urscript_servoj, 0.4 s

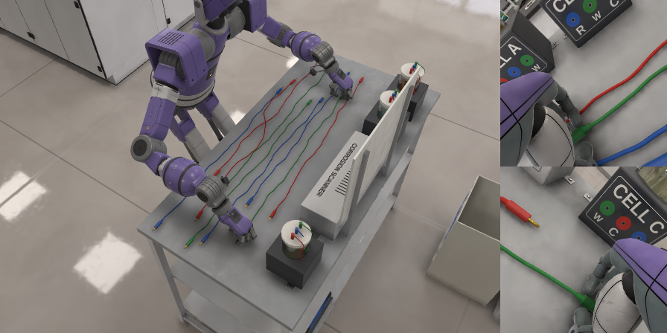R joints 34 54 1 89 52 -61 -5, 510 -468 -4, 1 -8 -100, 100 5 0, 9, tips 18 30 106, 18 64 107, 6 43 74, -10 40 66. L joints 28 44 -7 119 26 -77 26, 468 310 -4, -1 8 -100, -100 -5 0, 9, tips 17 -29 106, 18 -64 107, 6 -44 75, -10 -40 66. Torso joints 432. Base. Camera 1019 -1069 1331, -38 50 -78, 82 57 -3
servoj([0.5915, 0.9394, 0.0113, 1.5593, 0.9115, -1.0629, -0.0915]) # right
rq_move(231) # right
set_thumb([0.018, 0.030, 0.106]) # right
set_index([0.018, 0.064, 0.107]) # right
set_middle([0.006, 0.043, 0.074]) # right
set_ring([-0.010, 0.040, 0.066]) # right
servoj([0.4942, 0.7605, -0.1143, 2.0771, 0.4591, -1.3522, 0.4523]) # left
rq_move(230) # left
set_thumb([0.017, -0.029, 0.106]) # left
set_index([0.018, -0.064, 0.107]) # left
set_middle([0.006, -0.044, 0.075]) # left
set_ring([-0.010, -0.040, 0.066]) # left
set_torso([0.432])
set_base([0.000, 0.000, 0.0000])

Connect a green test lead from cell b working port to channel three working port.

servoj([0.5896, 0.9426, 0.0134, 1.5639, 0.9134, -1.0681, -0.0888]) # right
rq_move(254) # right
set_thumb([0.017, 0.034, 0.106]) # right
set_index([0.018, 0.056, 0.108]) # right
set_middle([0.006, 0.044, 0.075]) # right
set_ring([-0.010, 0.040, 0.065]) # right
servoj([0.4926, 0.7628, -0.1116, 2.0827, 0.4615, -1.3561, 0.4530]) # left
rq_move(253) # left
set_thumb([0.017, -0.034, 0.106]) # left
set_index([0.018, -0.057, 0.109]) # left
set_base([0.000, 0.000, 0.0001])
